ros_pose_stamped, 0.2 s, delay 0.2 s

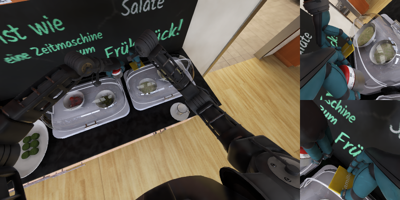R 656 -103 290, 1 0 -100, 98 18 1, 47, tips 15 17 124, 21 77 125, 4 80 126, -13 72 122. L 632 23 285, 29 3 -96, -29 96 -6, 56, tips 15 -13 124, 21 -83 125, 4 -84 125, -13 -78 122. Base. Head -21 67. Camera 214 -21 765, 36 -14 -92, -36 -93 0
right_pose: {position: {x: 0.6564, y: -0.1035, z: 0.2903}, orientation: {x: 0.640, y: 0.769, z: 0.005, w: 0.005}}
right_gripper: {position: 0.0465}
right_thumb: {thumb_x: 0.0149, thumb_y: 0.0166, thumb_z: 0.1243}
right_index: {index_x: 0.0209, index_y: 0.0767, index_z: 0.1254}
right_middle: {middle_x: 0.0042, middle_y: 0.0796, middle_z: 0.1256}
right_ring: {ring_x: -0.0129, ring_y: 0.0724, ring_z: 0.1218}
left_pose: {position: {x: 0.6321, y: 0.0235, z: 0.2849}, orientation: {x: -0.149, y: 0.978, z: -0.008, w: 0.149}}
left_gripper: {position: 0.0555}
left_thumb: {thumb_x: 0.0153, thumb_y: -0.0128, thumb_z: 0.1244}
left_index: {index_x: 0.0211, index_y: -0.0829, index_z: 0.1252}
left_middle: {middle_x: 0.0041, middle_y: -0.0837, middle_z: 0.1254}
left_ring: {ring_x: -0.0126, ring_y: -0.0777, ring_z: 0.1218}
base: {forward: 0.0000, left: 0.0000, turn_left: 0.000}
head: {pan: -0.367, tilt: 1.170}

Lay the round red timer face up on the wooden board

right_pose: {position: {x: 0.6565, y: -0.1024, z: 0.2903}, orientation: {x: 0.640, y: 0.769, z: 0.005, w: 0.005}}
right_gripper: {position: 0.0320}
right_thumb: {thumb_x: 0.0161, thumb_y: 0.0325, thumb_z: 0.1213}
right_index: {index_x: 0.0208, index_y: 0.0678, index_z: 0.1241}
right_middle: {middle_x: 0.0041, middle_y: 0.0726, middle_z: 0.1242}
left_pose: {position: {x: 0.6322, y: 0.0245, z: 0.2856}, orientation: {x: -0.149, y: 0.978, z: -0.008, w: 0.149}}
left_gripper: {position: 0.0405}
left_thumb: {thumb_x: 0.0149, thumb_y: -0.0309, thumb_z: 0.1216}
left_index: {index_x: 0.0211, index_y: -0.0726, index_z: 0.1246}
left_middle: {middle_x: 0.0037, middle_y: -0.0773, middle_z: 0.1246}
left_ring: {ring_x: -0.0125, ring_y: -0.0760, ring_z: 0.1217}
base: {forward: 0.0000, left: 0.0592, turn_left: 0.000}
